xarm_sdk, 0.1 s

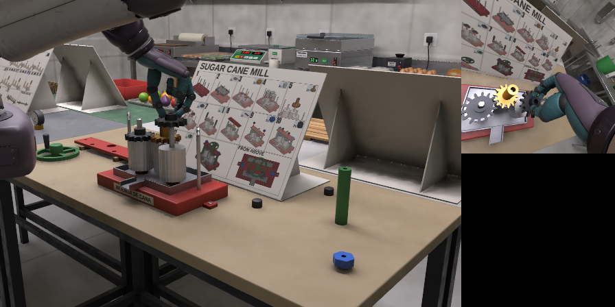R 447 64 195, 2 0 -100, 98 -22 2, 17, tips 15 29 124, 24 61 126, 6 63 125, -11 43 56, -22 42 51. Base. Camera 2 -839 391, 53 80 -28, 83 -55 1
arm.set_servo_cartesian([447.4, 63.8, 194.9, 178.9, -0.5, 77.3])
arm.set_gripper_position(154)
arm.move_thumb(14.6, 29.4, 124.1)
arm.move_index(24.5, 60.7, 126.2)
arm.move_middle(6.3, 62.8, 125.2)
arm.move_ring(-10.6, 42.9, 56.1)
arm.move_little(-21.7, 41.6, 50.7)
base.move(0.0, 0.0, 0.0)

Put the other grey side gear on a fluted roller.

arm.set_servo_cartesian([447.1, 63.6, 189.2, 178.5, -0.5, 76.8])
arm.set_gripper_position(22)
arm.move_thumb(16.8, 45.0, 119.4)
arm.move_index(22.7, 50.5, 123.1)
arm.move_middle(5.9, 56.3, 122.2)
arm.move_ring(-10.4, 42.8, 56.0)
arm.move_little(-20.9, 40.7, 51.1)
base.move(0.0, -0.1, 0.0)
